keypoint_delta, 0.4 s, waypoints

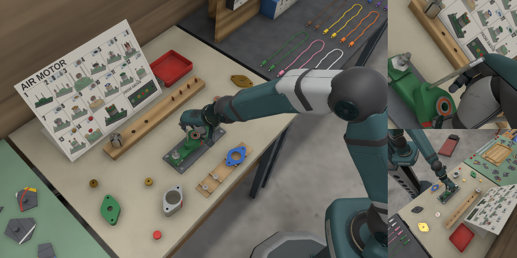R -1 894 613, 5 100 8, -84 0 55, 29, tips 15 16 124, 15 76 125, 6 44 74. Base. Camera 964, 0 82 58, 100 0 0

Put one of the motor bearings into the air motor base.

R499476500495500504506500497t500506499i500501500m500500500
